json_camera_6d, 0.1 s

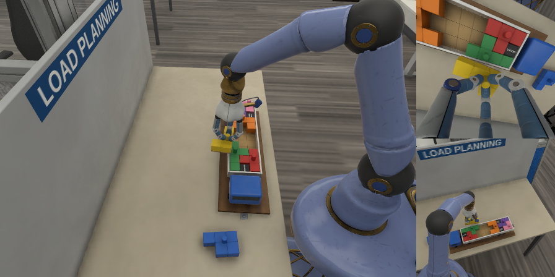R 66 -10 891, -1 73 69, -25 66 -71, 10, tips 0 -13 146, 11 6 146, -12 7 146. Base. Camera 803, 1 -69 -72
{"arm": {"position": [0.066, -0.010, 0.891], "rotation": [0.969, 0.180, -0.169, -0.247, 0.665, -0.705], "gripper": 0.010, "thumb": [0.000, -0.013, 0.146], "index": [0.011, 0.006, 0.146], "middle": [-0.012, 0.007, 0.146]}, "base": [0.000, 0.000, 0.000]}

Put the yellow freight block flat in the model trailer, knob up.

{"arm": {"position": [0.111, -0.030, 0.910], "rotation": [0.987, 0.117, -0.111, -0.161, 0.672, -0.723], "gripper": 0.000, "thumb": [0.000, 0.002, 0.138], "index": [-0.008, -0.004, 0.134], "middle": [0.007, -0.004, 0.133]}, "base": [0.000, 0.000, 0.000]}
